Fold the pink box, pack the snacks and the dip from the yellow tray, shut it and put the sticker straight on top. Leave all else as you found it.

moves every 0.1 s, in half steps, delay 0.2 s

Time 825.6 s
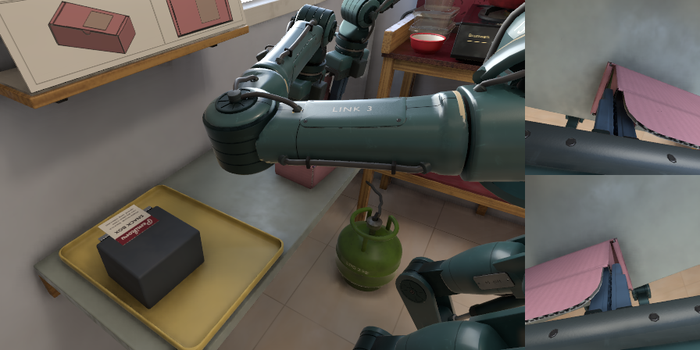C535 R543589453486598512571501570002e613502470 L514589418485598511553498585002e493549344

R510510495516500517500 L511508493515500519500
R510510495514500517500e508510509 L511508493513500519500
R508512494514500517500e504520514 L509510492513500519500
R508512494515500519500 L508510494515500519500
R508514494516500517500 L508512494515502519500
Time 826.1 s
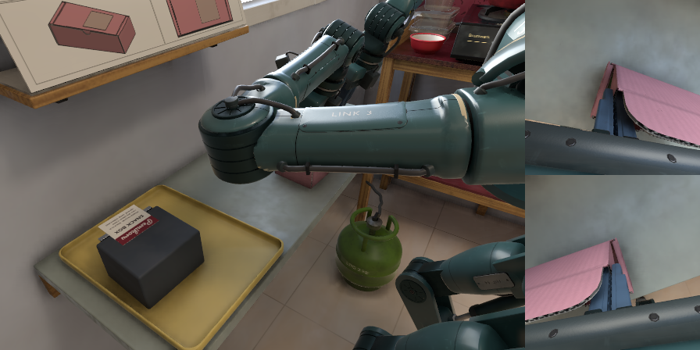C535 R545591451471593524570503571002e616504472 L517592416470592524554496584002e492550340

R507514496516500517500 L508512494513502519500
R507514496516498517500 L508512494513502519500
R509514497516498515500 L508512494514502517500
R507514496514498515500 L506512495514502517500
R506516495514498515500 L504512495513502519500
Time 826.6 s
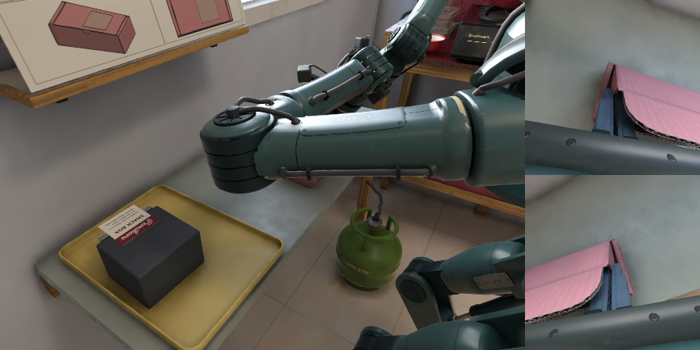C535 R547594449455582537569505572002e615508474 L519595414454581536555494583002e492553339

R505516497516498515500 L504512495513502519500
R505514497514500515500e472524496 L504512495511502518500
R504512499513500512500 L503512497510502516500
R504512499512500510500 L501510498510500514500e503506505
R504512499512500510500 L501510498509500511500
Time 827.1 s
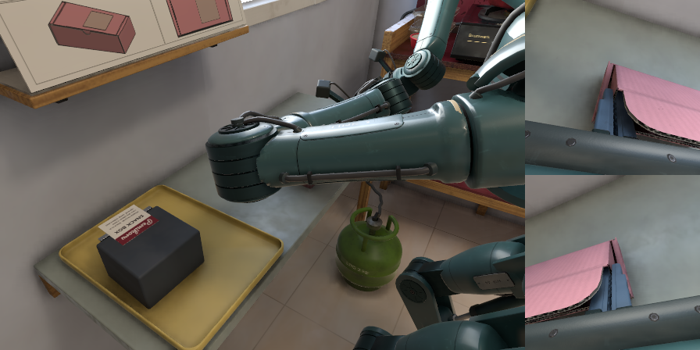C535 R548597448444569546567505574002e609515474 L520598413444569545558494581002e493558339

R504510501510500509500 L501508498507500511500
R502508501506500508500 L502506499506500508500
R502506501505500506500 L502504499505500506500
R500504500
L500500500
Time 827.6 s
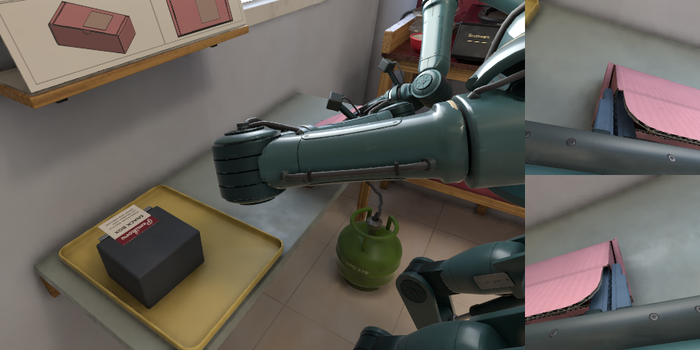C535 R549600448436557552566505575002e604520473 L521600413436557551559494580002e494560341

hold
hold
R500500500497500497500 L500496500499500498500
R500496500495500494500 L498494501495500494500
R499494502491500489500 L498490501491500489500
R497492503490500486500 L497490503490500486500
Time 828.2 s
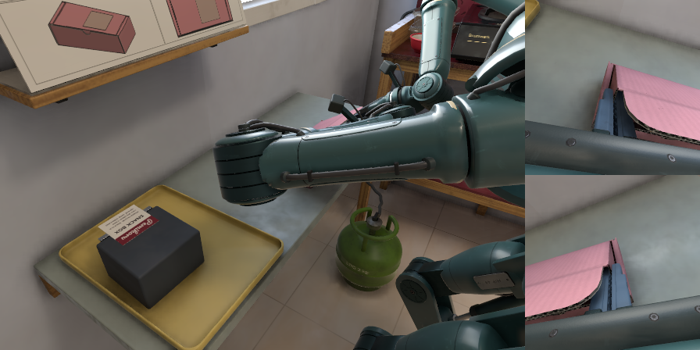C535 R549600448436556552566505575002e604521473 L521601412435556552559494580002e494560341

R497492503488500484500 L497490503490500486500
R497490503488500484500e525482506 L497490503490500486500
R497490503486500483500e530492511 L496488505488500486500
R497490503486500485500 L496488505488500486500
R495490503486500483500 L494488506488500486500
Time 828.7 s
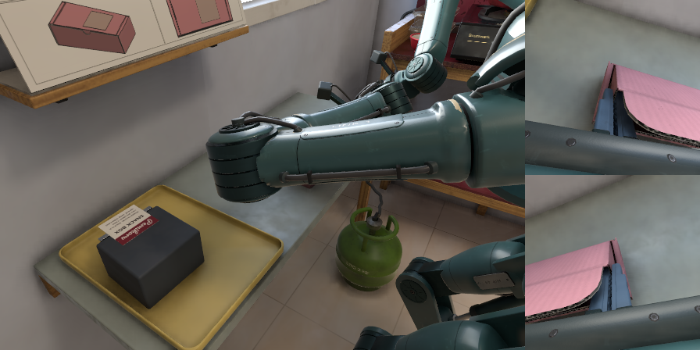C535 R548597448444569546566503575002e610515475 L520598413444569546559495581002e493557339

R495492503486500483500 L494490505488500486500
R496494501489500488500 L496490505491500489500
R498496499492500493500 L499494504494500492500
L499496502
R499500498
